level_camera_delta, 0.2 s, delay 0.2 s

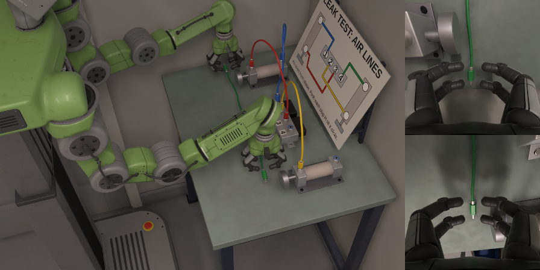R 108 1281 918, 0 100 0, 99 0 11, 28, tips 19 -22 130, 18 22 131, -18 22 131, -18 -22 131. L 5 1282 1373, 0 100 -1, -98 0 -21, 28, tips 18 22 131, 18 -22 131, -18 -22 131, -18 22 131. Base. Camera 1316, -5 77 63, 100 6 0

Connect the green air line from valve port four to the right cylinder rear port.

R499534502500500500500t500499500i500500500m500500500r500500500 L500534502501500500499t500501500i500500500m500500500r500500501
